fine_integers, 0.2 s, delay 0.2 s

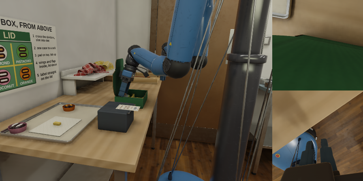R 295 -427 880, 8 -2 -100, -26 -97 0, 14. L 411 10 860, 21 19 -96, 17 -97 -15, 53. Base. Camera 41 814 1100, 34 -91 -24, -94 -35 3
29471,-42733,87983,31030,-4102,1324,1433,41117,1025,85991,-29398,-2292,-3413,5342,0,0,0

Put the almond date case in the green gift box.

29479,-42741,87975,31030,-4102,1323,1433,41125,1018,85232,-29401,-2291,-3411,5111,-6,7,-1
